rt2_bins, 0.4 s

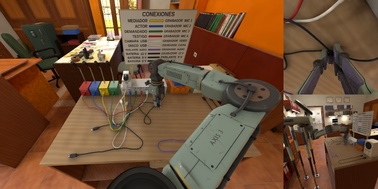R 709 -97 23, -9 -8 -99, 73 -69 -1, 12. Base. Head 0 41. Camera 240 0 505, 75 0 -66, 0 -100 0

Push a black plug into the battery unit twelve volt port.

0 125 126 155 128 128 132 238 128 128 128 128 128
